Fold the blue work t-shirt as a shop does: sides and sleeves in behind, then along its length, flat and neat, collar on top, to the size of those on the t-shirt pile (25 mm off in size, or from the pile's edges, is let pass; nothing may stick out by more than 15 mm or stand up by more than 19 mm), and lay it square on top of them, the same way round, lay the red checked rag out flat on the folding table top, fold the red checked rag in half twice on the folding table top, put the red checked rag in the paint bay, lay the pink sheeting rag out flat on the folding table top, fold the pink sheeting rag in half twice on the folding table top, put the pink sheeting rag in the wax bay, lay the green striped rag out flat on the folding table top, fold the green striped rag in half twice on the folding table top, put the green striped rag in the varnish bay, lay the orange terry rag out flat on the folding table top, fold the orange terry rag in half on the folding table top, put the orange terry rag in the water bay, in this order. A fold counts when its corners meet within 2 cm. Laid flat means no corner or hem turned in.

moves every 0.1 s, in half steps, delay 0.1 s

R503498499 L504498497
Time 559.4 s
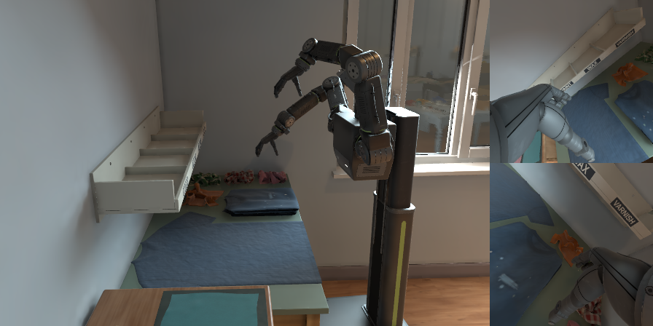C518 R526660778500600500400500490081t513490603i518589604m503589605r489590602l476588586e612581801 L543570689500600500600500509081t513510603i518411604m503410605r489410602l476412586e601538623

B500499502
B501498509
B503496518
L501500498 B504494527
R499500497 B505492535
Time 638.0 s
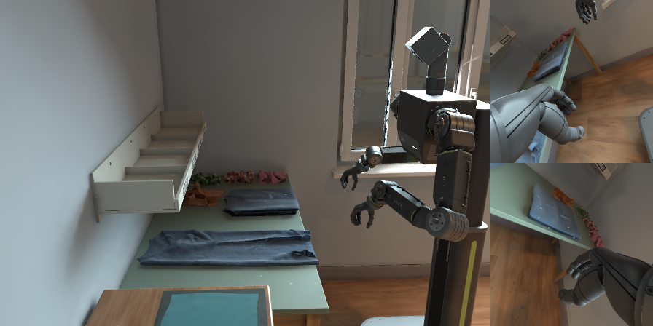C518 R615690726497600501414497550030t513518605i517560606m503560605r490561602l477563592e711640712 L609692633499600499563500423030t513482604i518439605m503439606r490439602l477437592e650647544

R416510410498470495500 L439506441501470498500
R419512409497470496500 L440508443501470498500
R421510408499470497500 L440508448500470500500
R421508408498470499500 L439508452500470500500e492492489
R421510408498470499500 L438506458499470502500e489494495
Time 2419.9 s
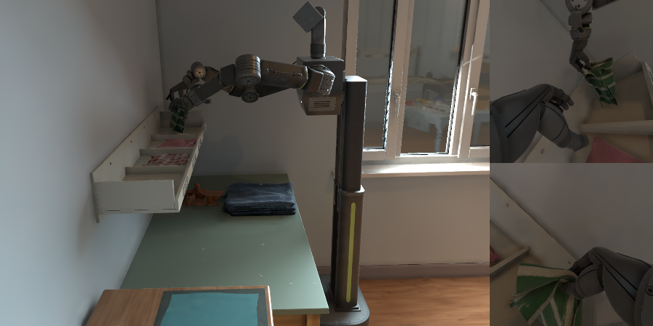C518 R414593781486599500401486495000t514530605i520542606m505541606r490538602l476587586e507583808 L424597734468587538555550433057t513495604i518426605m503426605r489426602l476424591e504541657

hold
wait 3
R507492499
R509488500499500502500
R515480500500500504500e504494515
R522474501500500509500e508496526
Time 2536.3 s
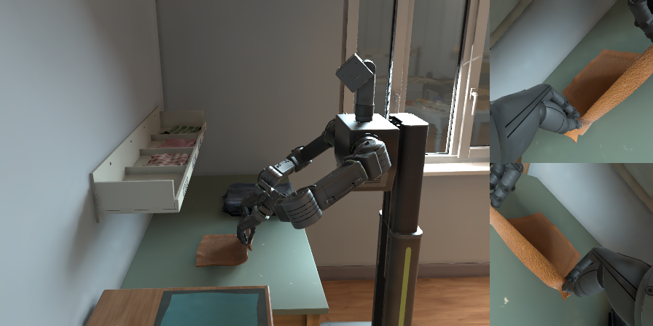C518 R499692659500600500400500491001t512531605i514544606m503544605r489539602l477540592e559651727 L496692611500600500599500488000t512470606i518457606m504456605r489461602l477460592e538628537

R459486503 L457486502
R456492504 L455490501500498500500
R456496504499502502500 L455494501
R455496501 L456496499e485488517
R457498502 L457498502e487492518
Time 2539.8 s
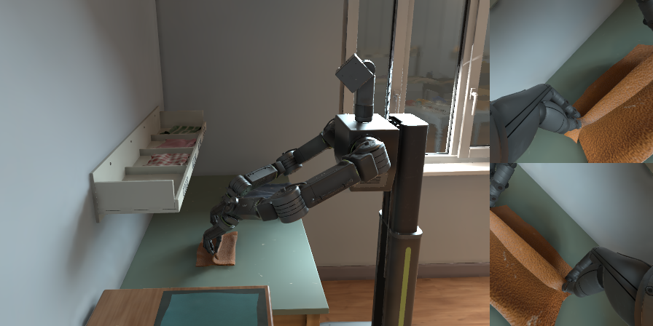C518 R468703660500600500400500496001t512531605i514544606m503544605r489539602l477540592e548651712 L465703612500600500600500493000t512470606i518457606m504456605r489461602l477460592e532632553

R490512502 L493510501498500499500
R489512504 L491512500
R488510501 L492512498
R488510501 L492512498
R490508502e492494489 L494510499
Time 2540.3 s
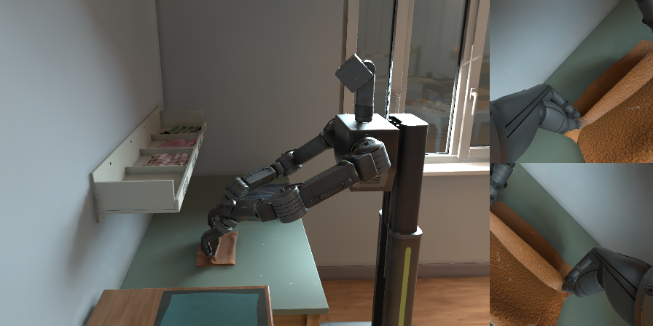C518 R466706660501600500400501496001t512531605i514544606m503544605r489539602l477540592e547652710 L463706612501600499600499493000t512470606i518457606m504456605r489461602l477460592e531633556

R492506503e493494492 L496508498
R495504502e494494495 L498506499
hold
hold
L501498498
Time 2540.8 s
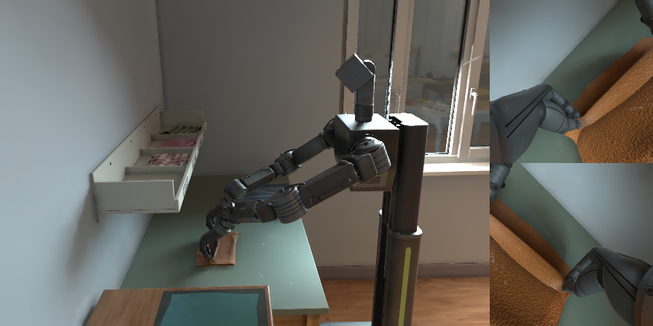C518 R464707661500600500400500496001t512531605i514544606m503544605r489539602l477540592e546651709 L462707612501600499600499493000t512470606i518457606m504456605r489461602l477460592e531634557

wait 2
Rt503522491i502487495m500496498r500502500l499502500 Lt502477491i498512495m500503498r500498501l499498500
Rt502508497i503499499m500506500r499509501l497510501 Lt501492496i499499499m499494500r500493501l498492501
Rt501491499i503514500m500516500r499523502l498521501 Lt501509499i500485500m499484500r499481501l498477501
Rt501485499i502515499m500519500r500520500l500521500 Lt501515499i500481500m500486500r500480500l500477500
Rt500482499i502519499m500515500 Lt501518500i500481499m500485500
Rt500489500i501512500m500507500r501507498l501507499 Lt500511500i500489499m500492500r501492499
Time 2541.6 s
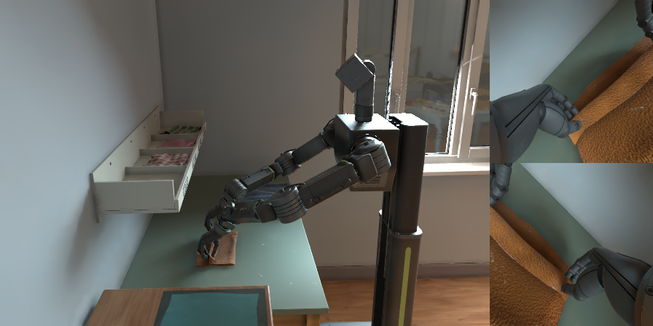C518 R464707661500600500400500496029t513519604i517558605m503562605r489560603l476562592e546651709 L462707612501600499600499493029t513481605i518440606m504441605r489441603l476437593e531634557

Rt500496500i501505500l501504499 Lt500504500i500497499r501495499l501497499
Lm500499500
hold
Rr500501500
hold
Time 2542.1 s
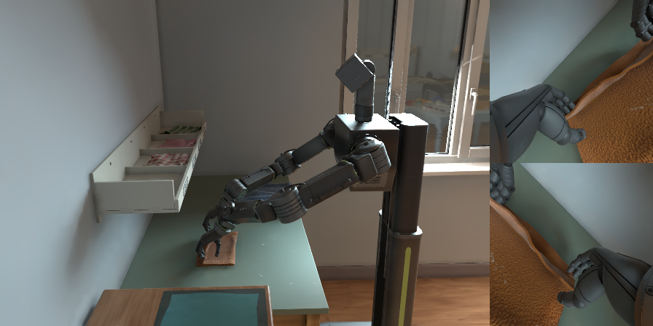C518 R464707661500600500400500496037t513515604i518564605m503564605r489563602l477565591e546651709 L462707612501600499600499493037t513485605i518436605m503436605r490436602l477434592e531634557

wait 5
R500496500 L500496500
R496494500 L496494500
R490490502 L489490499502498501500
R487488505499500502500 L483486499e492488512
R484482506 L479480497
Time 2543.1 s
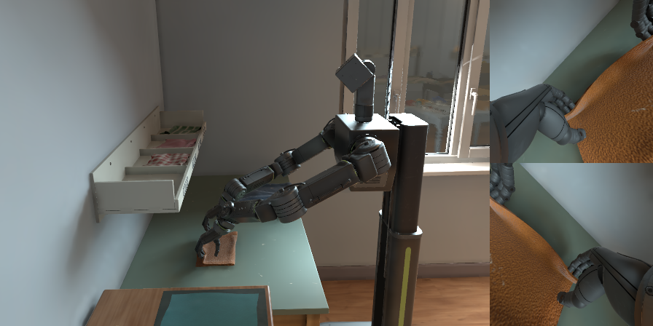C518 R463706661500600500400500496037t513515604i518564605m503564605r489564602l477566591e545650709 L461706612501600500600499493037t513485605i518436605m503436605r490436602l477434592e531633558

R483476508 L480474495
R485468508 L484468492
R487466509 L487464490
R492464512 L492464485
R496464514500498500500 L499464484
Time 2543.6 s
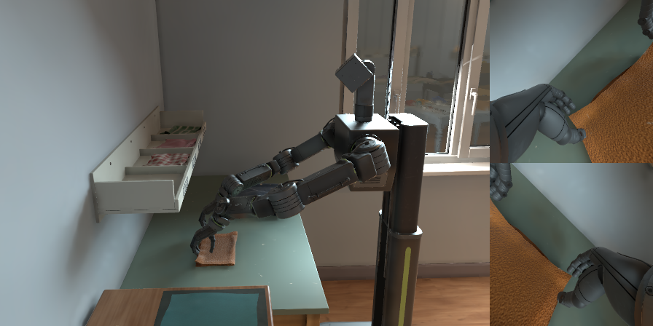C518 R459700663500600500400500496037t513515604i518564605m503564605r489564602l477566591e543648709 L456700610501600500600500494037t513485605i518436605m503436605r490436602l477434592e530629557

R503462517499496502500 L504464482501504503500
R511464518501492503500 L509464480500508504500
R518468517500490504500 L516468481500512504500
R522472519499488506500 L521470479500512504500
R524478515499486506500 L522476482500512504500
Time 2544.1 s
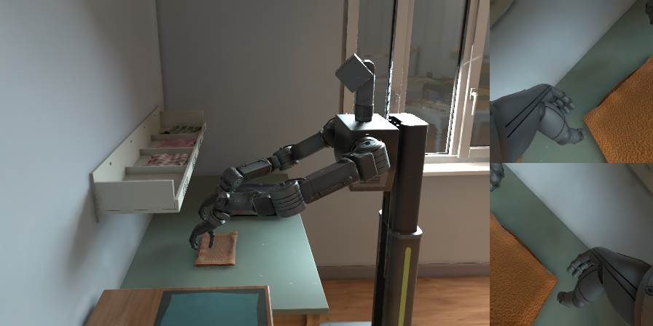C518 R461694666498600500400498492037t513515604i518564605m503564605r489564602l477566591e545646716 L457694607498600500599502489037t513485605i518436605m503436605r490436602l477434592e531626550

R521480512500488504500 L521482483500512504500
R517486510500490504500 L517488488500510504500
R514490509499492502500 L514492489501508503500
hold
L506496496
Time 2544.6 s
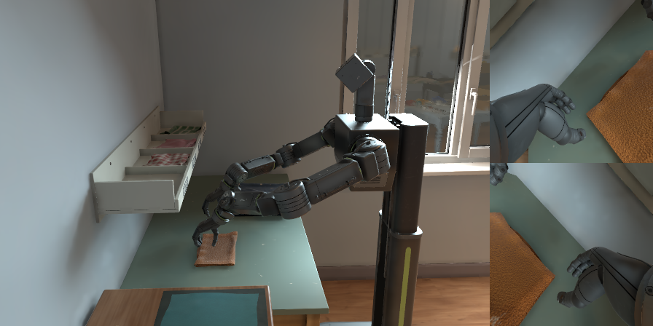C518 R464691668495600499401495484037t513515604i518564605m503564605r489564602l477566591e548645721 L461691604495600501598505482037t513485605i518436605m503436605r490436602l477434592e533624544

hold
hold
hold
R504502497t500498500i500502500m500502500r500502500l500502500 L503502504t500502500i500498501m500498500r500498500l500498500
R503506493500502500500 L505506509
R503514484501502498500 L508516517499498497500
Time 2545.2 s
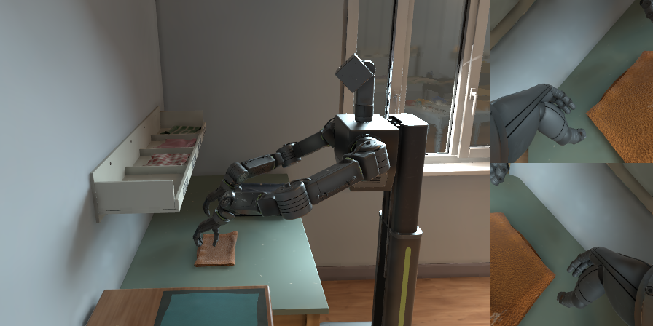C518 R464692668495600499401495484040t512513604i518565605m503565605r489566602l477567591e548645721 L461691604495600501598505482040t513487605i518434606m503435605r490435602l477432592e533625544

R503520479502504496500 L509522524500498496500
R504528473501504494500 L509532528498496495500e488510536
R505534469501504494500 L508538530498496495500e488514541
R505542471501504494500 L510542531498496495500
R504546473 L509546528
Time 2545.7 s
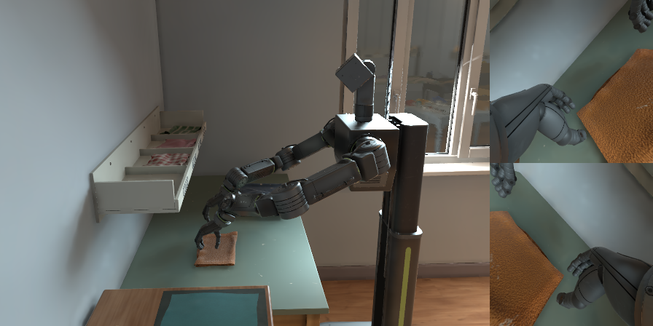C518 R465698663499600499401499487040t512513604i518565605m503566605r489566602l477567591e547647715 L463699610499600500599500484040t513487605i518434606m503434605r490435602l477432592e531627550

R504550478501502498500 L509548524
R502550481 L507550519
R502546486 L507548514
R502540490 L503542508
R502530492 L503532508
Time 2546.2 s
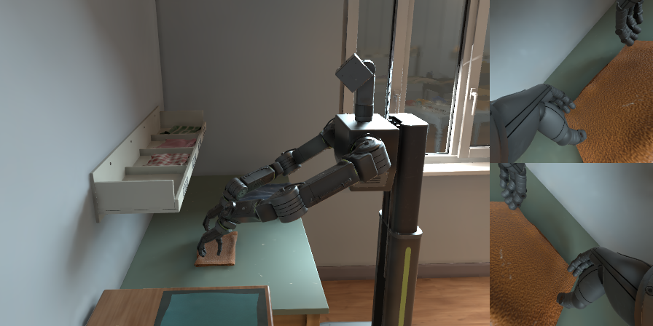C518 R465708659500600500401500487040t512513604i518566605m503566605r489566602l477567591e547651709 L463709614500600500599500484040t513487605i518434606m503434605r490435602l477432592e532634556

R502522496 L500522504
R501514498 L501512503
R503506499
hold
hold
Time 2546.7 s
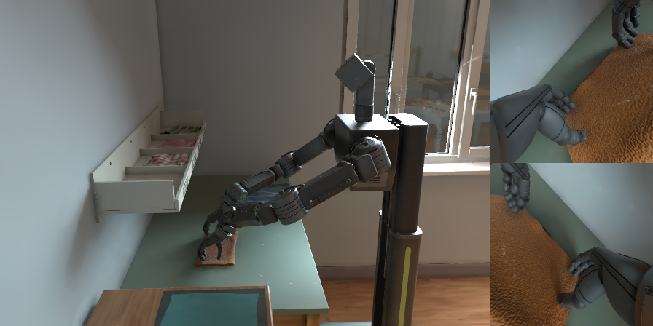C518 R465711659500600500401500487040t512513604i518566605m503566605r489566602l477567591e547652708 L463711614500600500599500484040t513487605i518434606m503434605r490435602l477432592e532635558

hold
hold
R502500501 L503500499
R503502499 L503502499
R503504499
R503504499 L502504501
R502504501 Li500500499
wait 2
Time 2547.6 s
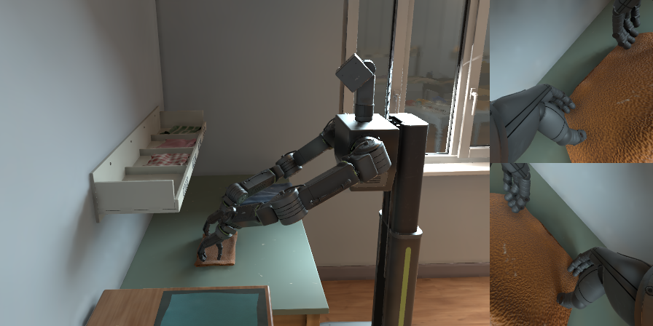C518 R465712659500600500401500487040t513513604i518566605m503566605r489566602l477567591e547653707 L463712614500600500599500484040t513487605i518434605m503434605r490435602l477432592e532636558

hold
B496500500
Lt500499500 B485499500
Ri499500500 B470498500
B456498500
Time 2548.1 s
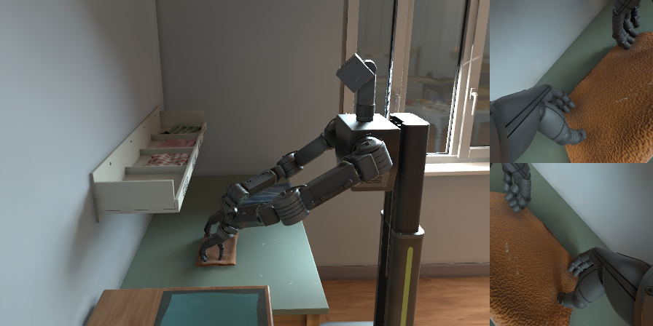C518 R470712659500600500401500487040t513514604i518566605m503566605r489566602l477567591e553653708 L468712614500600500599500484039t513485604i518433605m503434605r490434602l477432592e538636558

Lt500502500i500501501 B446497500
Ri500499500m501499500 B442497500
Lt500502500 B444497500
Lt500502500i500502500 B451497500
Rt500499500m500499500 B462498501
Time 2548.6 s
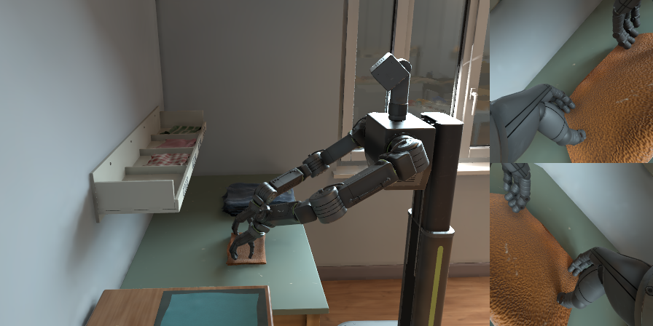C518 R500711660499600500401499487040t513513604i517566605m504566605r489566602l477567591e581653709 L498711615499600500599500484040t512487604i518434606m503434605r490434602l477432592e566636560

B477499501
hold
Rt500499501 L496504498
hold
Rm499500500 Li500499499
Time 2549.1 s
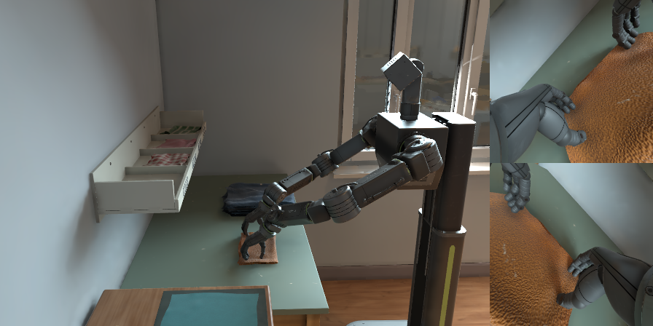C518 R505712660500600500401500487040t512511605i517564605m504564605r489566602l477567591e587653708 L503712615500600500599500485040t512489604i518437605m503435605r490434602l477432592e572636560

Rt501501500m499501500 Lt500499500
Ri501501500m499501500 Lt500499500i500498499
Ri501501500m500501500 Lt500499500i500498500
hold
Rt500500499 Li500499501
Li500499501
hold
Rm500501501
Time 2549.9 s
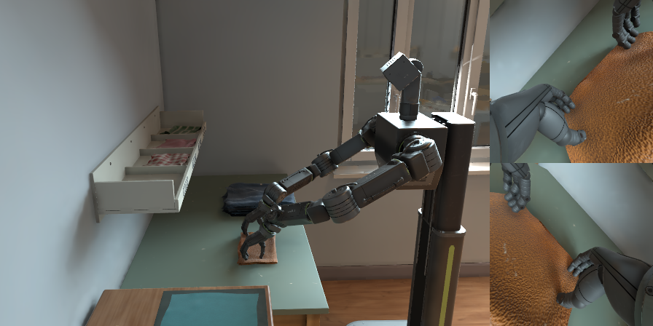C518 R505712660500600500401500487041t513513604i518566606m503566605r489566602l477567591e587653709 L503712615500600500599500485041t512487604i518434605m503434605r490434602l477432592e572636560

Ri500501501
R503498499 L503500499t501499500
R507500499i499500500 L507500499
R512502499m500501500 L512500499
R520502500 L520502500m500500501
R527500499t500500501 L527502499i500501500
R534500498 L535502501
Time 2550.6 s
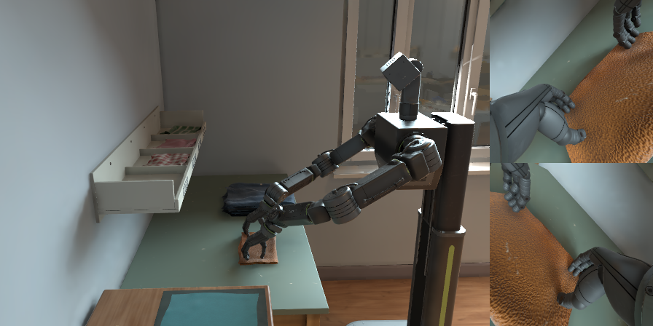C518 R507712660499600500401499487041t513514604i517567605m503567605r489566602l477567591e588653710 L506712615500600500599500485040t513486604i518433606m503433606r490434602l477432592e573636558

R538502498 L540502499t500501501
R540502499 L543502498m500501500
R542502500i501499500m500499500 L543502498i500502500
R542502500t500498500 L543502498t500502500m500501499
R542502500i501498500 L542502500
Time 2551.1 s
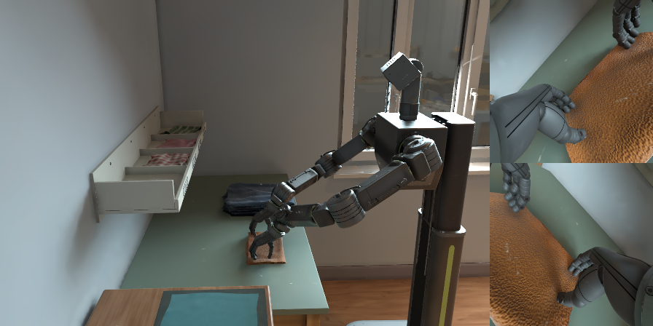C518 R516712660499600500401499487040t513514605i518566605m503566605r489566602l477567591e593655715 L514712615499600500599501485039t513486605i518434606m503434605r490434602l477432592e575637553

R543502498 L542502500
R542502500 L543502498t499502500m500501500
R543502498t501498500i500499500m500499500 L545502499i500501499
R542502500 L545502499
R542502500i499499500 L542502500
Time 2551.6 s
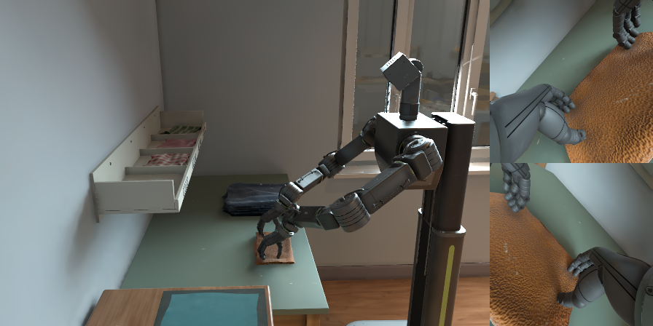C518 R523712660499600500401499487040t513513605i518565605m503566605r489566602l477567591e597657718 L522712615499600500599501485039t512487605i518435605m503435605r490434602l477432592e578639549

R543502498t500498500 L542502500
R543502498 L542502500
R543502498t500498500 L545502499t501502499
R543502498 L543502498
R542502500 L543502498
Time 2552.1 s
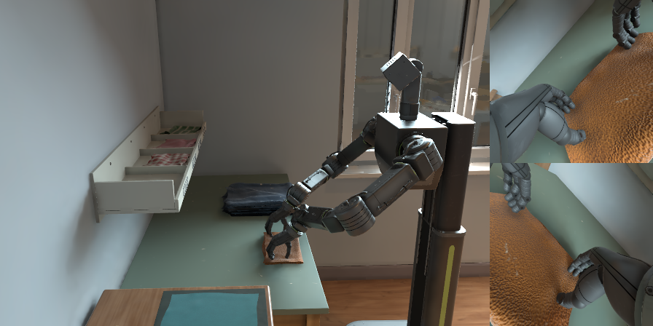C518 R532712659499600500401499487040t513513604i517565605m503566605r489566602l477567591e602659722 L530712615499600500599501485040t512487604i518435605m503435605r490434602l477432592e580640546

R542502500 L543502498i500500501
R542502500 L544502501
R542502500 L542502500t500501501m500500501
R542504500 L542502500
R543502498i500500499 L543502498
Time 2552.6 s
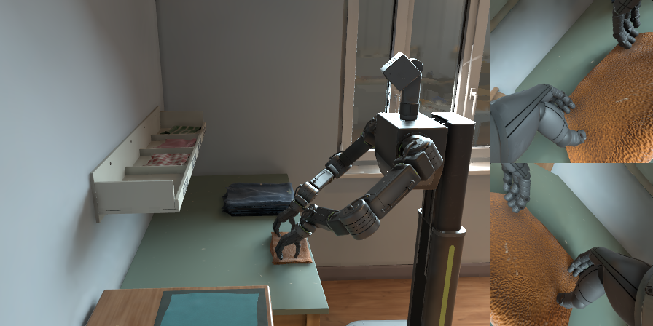C518 R540712660499600500401499487040t513513604i517565605m503566605r489566602l477567591e606660725 L538712614499600500599501485041t513487604i518434606m503434606r490434602l477432592e583642543

R543502498 L542504500
R538502498i501500500 L538502498m500500499
R531502499m501499499 L533502500
R524504500 L527502499
R518502500 L518504500
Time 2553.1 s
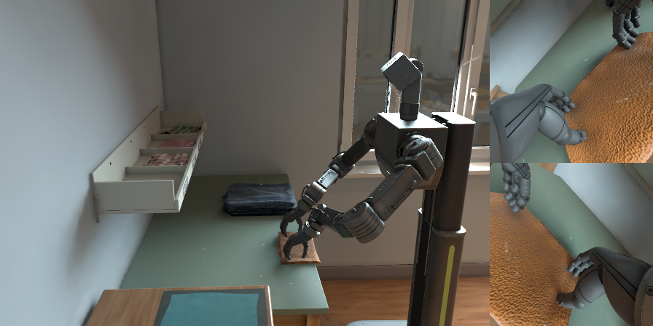C518 R546712659499600500401499487040t513513604i518566605m504565605r489566602l477567591e610661727 L545712614499600500599500485041t513487605i518434606m503434605r490434602l477432592e585643541

hold
Rt500499500 Li500502499
Rm500500501 L504502500m500501500
Ri499500500m499500501
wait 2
R504502500 L504502500m500501501
Lt501502500
R506502501 L507502499i500500501
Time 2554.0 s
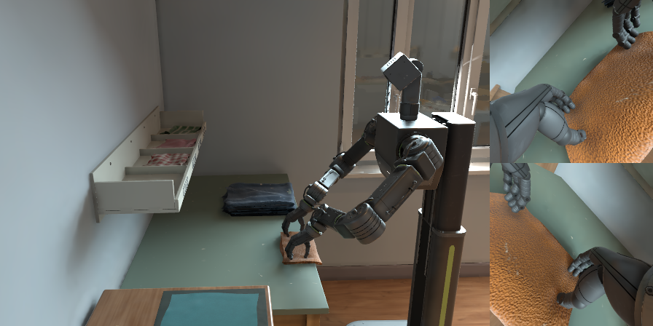C518 R548712659500600500401499487040t513513604i517566605m503566605r489566602l477567591e611661727 L546712614500600500599500485040t513487605i518435605m503434605r490434602l477432592e586643541

R509502500 L511502501
R511502501 L513502500
R513502500 L515502500
R513502500 L516502499t500501500
R515502500 L518502500
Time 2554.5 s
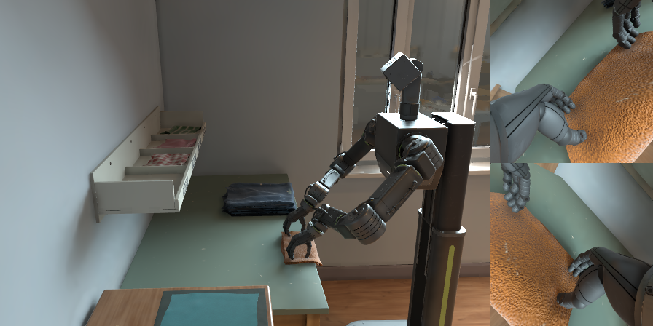C518 R549712659499600500401499487040t513513604i517566605m503566605r489566602l477567591e612661727 L548712614499600500599500485040t513487604i518434606m503435606r490434602l477432592e586644540

R513502500 L515502500
R513502500i501499500 L515502500m500500499
Li500500499
R509502500 L509504500
L507502499
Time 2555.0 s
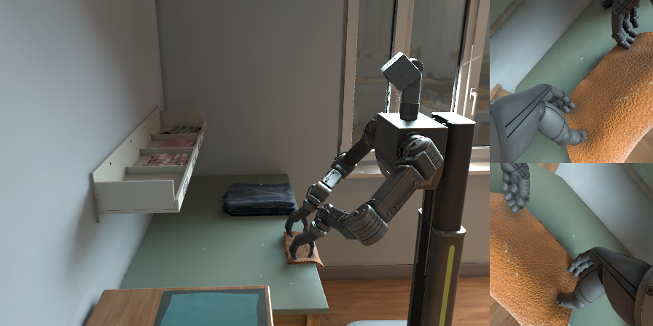C518 R551712659499600500401499487040t513513604i518565605m503566605r489566602l477567591e613661728 L550712614500600500599500485040t513487604i518434605m503434605r490434602l477432592e587644540

Lt499501500i500501500
hold
Rm501500500 L503502499
Lm500500501
Ri499500500
hold
R502500501 L502498501
R502496501 L502494501
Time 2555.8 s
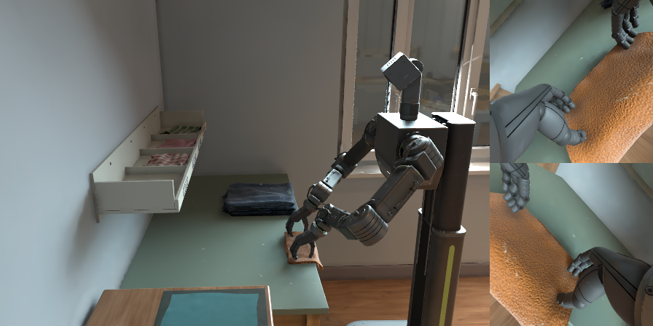C518 R552712659500600500401500487040t513513604i517566605m504566605r489566602l477567591e613661728 L551712614500600500599500485040t513487604i518434605m503434605r490434602l477432592e587645540

R502490501 L502490501
R504484500m499500500 L501484498
R504476502 L501476498
R502472501 L503472499t500499500
R500472500t500501500 L503472499i500499500
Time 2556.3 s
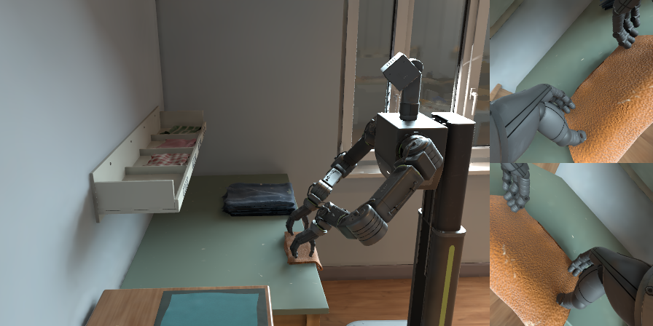C518 R552709659500600500401500487041t513512604i517565605m503566605r489566602l477567591e613660729 L550709614500600500599500485041t512488604i518435605m503434606r490434602l477432592e587643539

R501478498 L502478501
R501482498 L500484500
L500490500
L500494500
L502496501
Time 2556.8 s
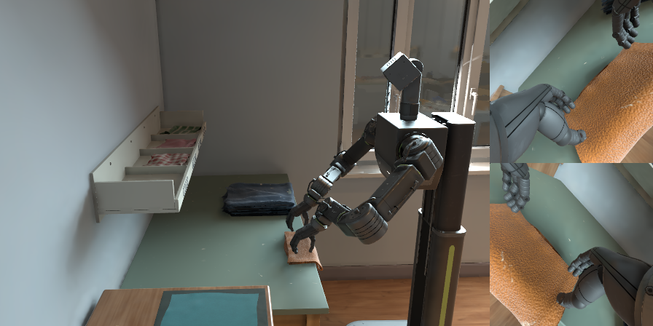C518 R552705659500600500401500487040t513513604i517565605m503566605r489566602l477567591e612660729 L550705614500600500599500485040t512487604i518434605m503434606r490434602l477432592e587642538

hold
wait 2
R502496501498500504500t500496500i500505500m500504500r500505500l501504500 L503498499501500503500t500504500i500496500m500496499r500495500l500496500
R504494502497500507500t500490500i500510500m500510500r500510500l500510500 L504496500501498507500t500510500i500490500m500490499r500489500l500491499
R504492502492502512500t500485500i500515500m500515500r500514500l500513498 L506494501503496512500t500515500i500485500m500485500r500485500l500488497
R505490504490504517500t500482499i500515500m500517500r500516500l500513495 L509490504505494518500t500518499i500484500m500483500r500484500l500487495
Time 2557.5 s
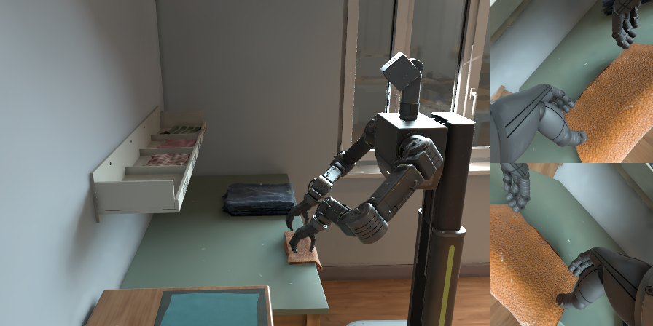C518 R552705659497600498401496487058t513505605i517575605m503575605r489575602l476577591e613659730 L551705614497600500599503485058t512495605i518425605m503425605r490425602l477424591e587643538

R508488506485504522500m500513500r500511500 L513488506505494522500i500491500m500487500r500490500l500490496
R510486507483504527500t500492499r500507500l500506497 L514486507507492528500i500496500r500493500e511516501
R514486507482504529500i500503500r500504500 L517486506506492529500i500497500r500496500e516522503
R517486506483504532500 L521486507507492532500e538544500
R521488503483506532500 L523488508507494532500e576576498
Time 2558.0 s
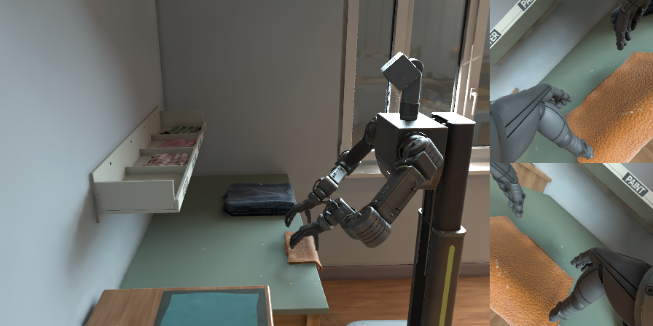C518 R553702660481597488402480491081t513491604i517587605m503587605r489588602l477586587e622659734 L552702616481598503598520490081t512508604i518414605m503413605r490412602l476414587e591647538

R523490502485506533500 L524492505507494532500e593586499
R523492502485506533500 L526494501506492534500e594578502
R526494501487504533500 L529496500505492536500e581562507
R527498499487504533500 L530498503505492537500e573550510
R529500498488504534500 L531500504505494537500e567544512
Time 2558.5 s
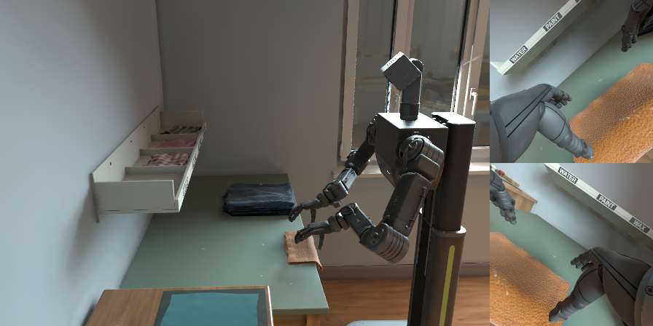C518 R556700661459589479410457498081t513491604i517585606m503588605r489589602l477586587e633661736 L557700617458591506591542496081t512508604i518413605m503412605r490412602l477414587e608662539

R532502497490504535500 L534502503503496537500e567540512
R539504496493502534500 L539504503503496537500e567536512
R542504495495498535500 L543506502503498537500e569534512
R546504495496496536500 L547508504501500536500e569530512
R546506495496494536500 L548508505501500536500e569526512
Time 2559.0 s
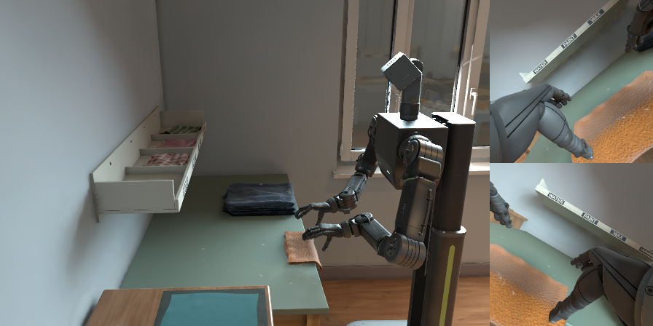C518 R564700660436573474424435502081t513491604i517585606m503588605r489588602l477586587e645663734 L564700618434575506575566500081t512508604i518413605m503412605r490412602l477414587e622669541

R549506494496494536500 L548508505499500535500e567522513
R550508492496494536500 L549510503499502535500e566520515
R548510492499492535500 L549510503499502535500e560518517
R546512491499492535500 L547512504499502535500e557516520
R544514490497490534500 L544516505501500536500e552516526
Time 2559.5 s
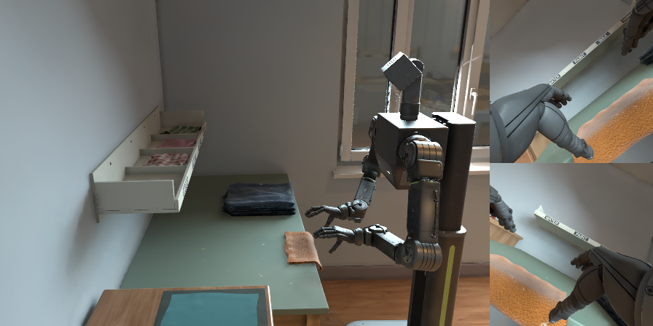C518 R573701659422554470443418501081t513491604i517585606m503588605r489588602l477586587e649664733 L573701618418557506557582499081t512508604i518413605m503412605r490412602l477414587e635673544

R543524489495490535500 L541524506502500534500e550518534
R540534490496488533500 L539534507502500534500e557518544
R534548489495488529500 L533548509500500529500e561520555
R524558491498490523500 L526560510501502522500e559520563
R505564494498494514500 L507564508500502513500e542518561
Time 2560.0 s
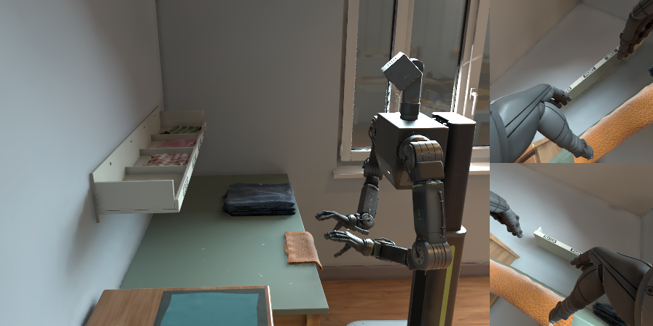C518 R580708657414534462463407500081t513491604i517585606m503588605r489589602l477586587e648668727 L580708620407537507537593500081t512508604i518413605m503412605r490412602l477414587e646677554

R486564498 L488562503e522514557
R469554501 L471552500e507512547
R462542502 L463542498e501510540
R462528500 L465528499e499508530
R471516500 L473516501e499504522
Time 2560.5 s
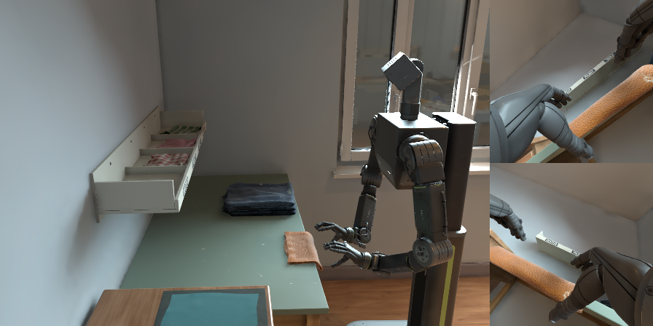C518 R576719657413531461466406500081t513491604i517585606m503588605r489589602l477586587e643673719 L576718621406534508534594500081t512508604i518413605m503412605r490412602l477414587e648680564

R483506499 L484508501
hold
R498500499 L498500499
hold
hold
hold
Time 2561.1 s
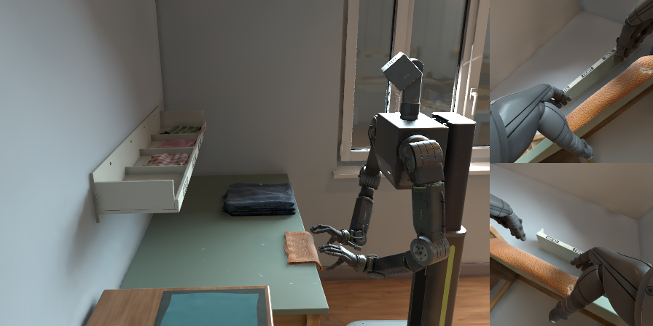C518 R572720656413532461465406500081t513491604i517585606m503588605r489589602l477586587e641674718 L573720621406534507534594499081t512508604i518413605m503412605r490412602l477414587e648680565

hold
hold
R501500498
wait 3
R496500498 L497500501
R494500499 L493500501e506502507
R487498499 L485498500e507502510
R482498500 L480498500500498500500e506502511
R478496501499498502500 L474494499e496502509
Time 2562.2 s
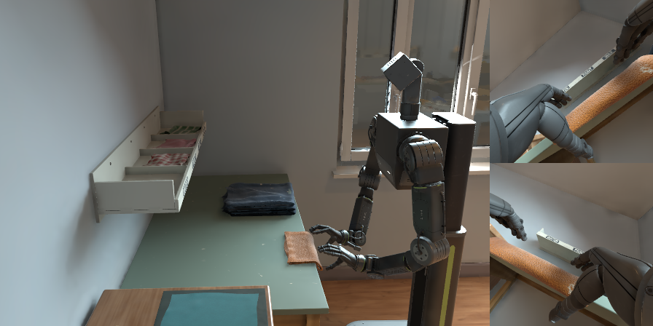C518 R571720656413532461465406500081t513491604i517585606m503588605r489589602l477586587e640674718 L572720621406534507534594500081t512508604i518413605m503412605r490412602l477414587e649680567

R472498503 L468494498e489502506
R469498501 L465492499
R467496500 L465492499
R469490501 L470488499
R471484500 L471484500
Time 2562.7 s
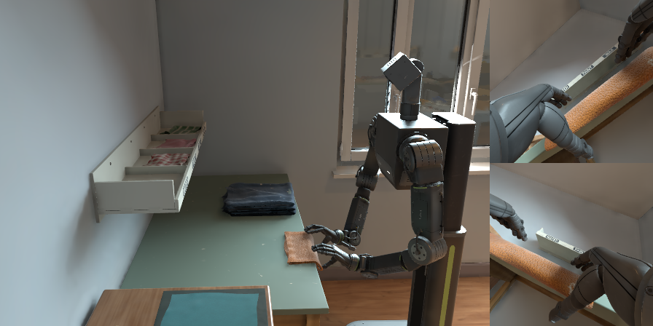C518 R565720657414531460466406500081t513491604i517585606m503588605r489589602l477586587e637674717 L565718621406534507534594500081t512508604i518413605m503412605r490412602l477414587e646681568

R478476501 L478476501
R485470500 L487470500
R493468501 L494470499
R497470501 L498474499
R500476500 L501478498500500500500
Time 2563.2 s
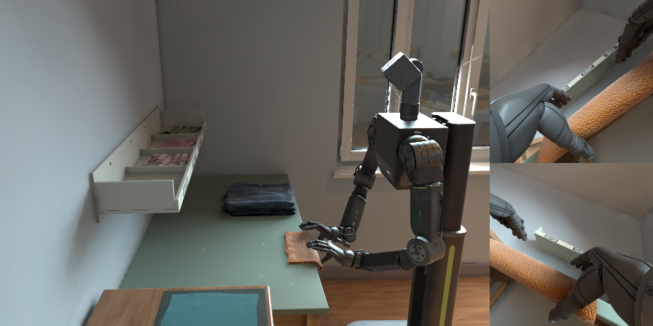C518 R561715657414531460466406500081t513491604i517585606m503588605r489589602l477586587e636673720 L561714621406534507535594500081t512508604i518413605m503412605r490412602l477414587e646681566

R500484500 L500484500
R501490498 L500490500
hold
hold
hold
